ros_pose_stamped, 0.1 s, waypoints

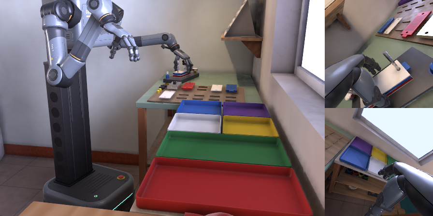R 453 -247 1042, 0 0 -100, 100 0 0, 96, tips 17 -13 122, 29 106 123, 6 107 125, -18 107 121. L 342 553 862, 0 1 -100, -100 1 0, 72, tips 17 -2 124, 28 -91 125, 6 -91 125, -13 -40 64. Base. Camera 1195 -1297 1198, -46 85 -28, 88 48 0
right_pose: {position: {x: 0.4534, y: -0.2467, z: 1.0416}, orientation: {x: -0.707, y: -0.707, z: 0.000, w: 0.000}}
right_gripper: {position: 0.0960}
right_thumb: {thumb_x: 0.0168, thumb_y: -0.0126, thumb_z: 0.1220}
right_index: {index_x: 0.0291, index_y: 0.1060, index_z: 0.1235}
right_middle: {middle_x: 0.0056, middle_y: 0.1069, middle_z: 0.1246}
right_ring: {ring_x: -0.0180, ring_y: 0.1068, ring_z: 0.1211}
left_pose: {position: {x: 0.3416, y: 0.5534, z: 0.8625}, orientation: {x: -0.704, y: 0.710, z: 0.002, w: 0.004}}
left_gripper: {position: 0.0720}
left_thumb: {thumb_x: 0.0165, thumb_y: -0.0022, thumb_z: 0.1236}
left_index: {index_x: 0.0276, index_y: -0.0907, index_z: 0.1247}
left_middle: {middle_x: 0.0056, middle_y: -0.0907, middle_z: 0.1247}
left_ring: {ring_x: -0.0131, ring_y: -0.0401, ring_z: 0.0645}
base: {forward: 0.0000, left: 0.0000, turn_left: 0.000}

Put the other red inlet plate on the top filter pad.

right_pose: {position: {x: 0.4537, y: -0.2467, z: 1.0425}, orientation: {x: -0.707, y: -0.707, z: 0.000, w: 0.000}}
left_pose: {position: {x: 0.3464, y: 0.5446, z: 0.9225}, orientation: {x: -0.708, y: 0.707, z: -0.002, w: 0.001}}
left_gripper: {position: 0.0724}
left_thumb: {thumb_x: 0.0167, thumb_y: -0.0020, thumb_z: 0.1236}
left_index: {index_x: 0.0278, index_y: -0.0909, index_z: 0.1247}
left_middle: {middle_x: 0.0056, middle_y: -0.0909, middle_z: 0.1247}
left_ring: {ring_x: -0.0133, ring_y: -0.0398, ring_z: 0.0659}
base: {forward: 0.0000, left: 0.0001, turn_left: 0.000}
